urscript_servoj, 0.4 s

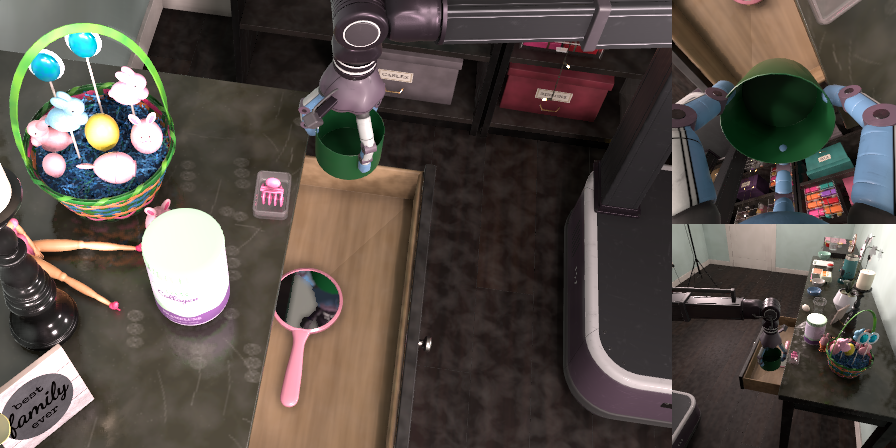R joints 78 170 170 0 -90 72, 210 -763 210, -1 0 -100, -86 -50 1, 94, tips 0 -62 147, 45 25 147, -45 26 147. Torso joints 604. Camera 1041 -712 1286, -53 -4 -85, -14 99 4
servoj([1.3616, 0.170, 0.170, -0.0064, -1.5685, 1.2541])
rq_move(86)
set_thumb([0.000, -0.062, 0.147])
set_index([0.045, 0.025, 0.147])
set_middle([-0.045, 0.026, 0.147])
set_torso([0.604])

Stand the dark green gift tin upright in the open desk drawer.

servoj([1.2808, 0.158, 0.158, -0.0034, -1.5717, 1.3355])
rq_move(113)
set_thumb([0.000, -0.052, 0.148])
set_index([0.031, 0.016, 0.145])
set_middle([-0.032, 0.017, 0.145])
